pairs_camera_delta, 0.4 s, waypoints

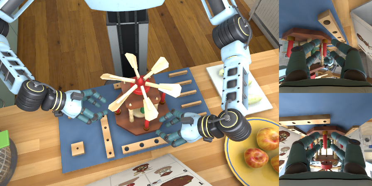R -132 53 731, 75 21 62, -18 -85 50, 27, tips 19 -22 131, 19 21 131, -19 21 131, -19 -22 131. L 81 115 697, -72 15 68, -28 83 -49, 27, tips 19 22 131, 19 -21 131, -19 -22 131, -19 21 131. Base. Camera 738, 0 -51 -86

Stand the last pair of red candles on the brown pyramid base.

R: position x=-40 y=-14 z=-14 rotation rx=+0.1 ry=+0.9 rz=+2.9 grip=-1 thumb thumb_x=+0 thumb_y=-1 thumb_z=+0 index index_x=+0 index_y=+1 index_z=+0 middle middle_x=+0 middle_y=+1 middle_z=+0 ring ring_x=+0 ring_y=-1 ring_z=+0 | L: position x=+46 y=-6 z=-9 rotation rx=-0.1 ry=-7.6 rz=-13.3 grip=+1 thumb thumb_x=+0 thumb_y=+0 thumb_z=+0 index index_x=+0 index_y=+0 index_z=+0 middle middle_x=+0 middle_y=+0 middle_z=+0 ring ring_x=+0 ring_y=+1 ring_z=+0 | base forward=+0 left=+0 turn_left=+0.0
